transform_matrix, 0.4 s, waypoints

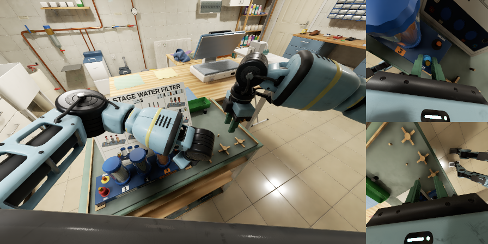R 479 -156 1058, 0 0 -100, -99 -12 0, 34. L 408 28 916, 27 31 -91, 76 -65 0, 22. Base. Head 3 45. Camera 151 4 1393, 71 4 -71, 5 -100 0
right matrix: 0.117 -0.993 0.001 0.479 -0.993 -0.117 0.001 -0.156 -0.001 -0.001 -1.000 1.058; gripper: 0.034
left matrix: 0.588 0.763 0.268 0.408 0.697 -0.646 0.310 0.028 0.410 0.004 -0.912 0.916; gripper: 0.022
base: 0.000 0.000 0.000
head: 0.052 0.784

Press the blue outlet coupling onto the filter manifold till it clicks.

right matrix: 0.117 -0.993 0.000 0.479 -0.993 -0.117 0.001 -0.156 -0.001 -0.001 -1.000 1.057
left matrix: 0.589 0.763 0.267 0.408 0.697 -0.646 0.311 0.028 0.409 0.003 -0.912 0.916; gripper: 0.037
